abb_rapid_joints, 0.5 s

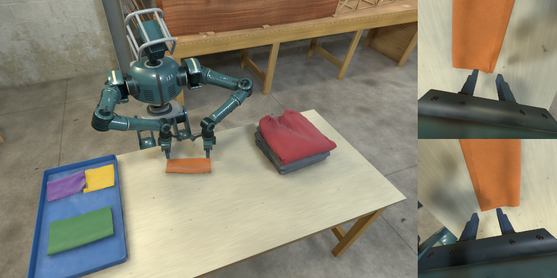R joints 98 16 -117 117 -98 66 28, 334 -33 867, 5 -2 -100, 95 -29 5, 40. L joints 90 48 -110 116 -101 70 -37, 400 183 866, 4 -2 -100, -95 30 -5, 40. Torso joints 401. Base. Camera 1325 -137 1938, -67 24 -70, 33 94 0
T_ROB_R: MoveAbsJ [97.7,16.3,-117.5,117.0,-98.1,65.6,28.5], vmax, fine, tool0;
T_ROB_R: g_MoveTo 40.1;
T_ROB_L: MoveAbsJ [90.1,47.6,-110.3,115.7,-101.1,70.1,-37.0], vmax, fine, tool0;
T_ROB_L: g_MoveTo 39.9;
Set_torso [401.3];
Set_base [0.0,0.0,0.0];

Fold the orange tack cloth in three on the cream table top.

T_ROB_R: MoveAbsJ [96.0,16.7,-118.2,115.5,-98.3,64.5,27.0], vmax, fine, tool0;
T_ROB_R: g_MoveTo 7.1;
T_ROB_L: MoveAbsJ [88.9,46.7,-110.6,113.4,-101.2,69.4,-38.3], vmax, fine, tool0;
T_ROB_L: g_MoveTo 6.9;
